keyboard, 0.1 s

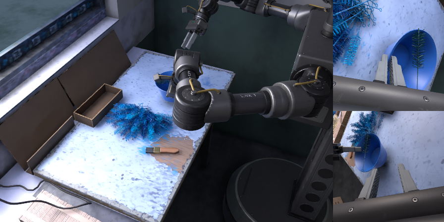R 93 783 1290, -47 67 -58, -36 45 82, 39. L 16 859 1046, -25 84 47, 23 -42 88, 6. Camera 955, 0 68 74, 100 0 0

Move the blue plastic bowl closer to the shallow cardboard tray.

R> a4 f7 s1 i1 e1 l2 x11 L> f7 w1 e1 x2
